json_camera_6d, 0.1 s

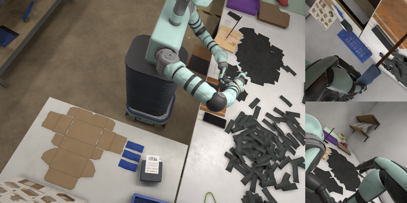R 545 -150 1243, 12 3 99, 72 -69 -6, 81, tips 12 -7 104, 18 88 105, 3 89 106. L 502 -110 1264, 64 76 -12, 75 -59 31, 3, tips 14 -29 106, 19 -45 106, 3 -44 106. Base. Camera 1992, 10 -41 -91
{"right": {"position": [0.545, -0.150, 1.243], "rotation": [-0.683, -0.723, 0.105, 0.721, -0.690, -0.063], "gripper": 0.081, "thumb": [0.012, -0.007, 0.104], "index": [0.018, 0.088, 0.105], "middle": [0.003, 0.089, 0.106]}, "left": {"position": [0.502, -0.110, 1.264], "rotation": [-0.168, 0.289, 0.943, 0.748, -0.586, 0.312], "gripper": 0.003, "thumb": [0.014, -0.029, 0.106], "index": [0.019, -0.045, 0.106], "middle": [0.003, -0.044, 0.106]}, "base": [0.000, 0.000, 0.000]}

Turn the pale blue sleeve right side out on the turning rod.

{"right": {"position": [0.544, -0.150, 1.244], "rotation": [-0.682, -0.724, 0.104, 0.722, -0.689, -0.067], "gripper": 0.081, "thumb": [0.015, -0.010, 0.103], "index": [0.018, 0.089, 0.104], "middle": [0.003, 0.088, 0.106]}, "left": {"position": [0.501, -0.112, 1.260], "rotation": [-0.167, 0.290, 0.942, 0.748, -0.585, 0.313], "gripper": 0.000, "thumb": [0.013, -0.036, 0.104], "index": [0.018, -0.041, 0.105], "middle": [0.003, -0.043, 0.105]}, "base": [0.000, 0.000, 0.000]}
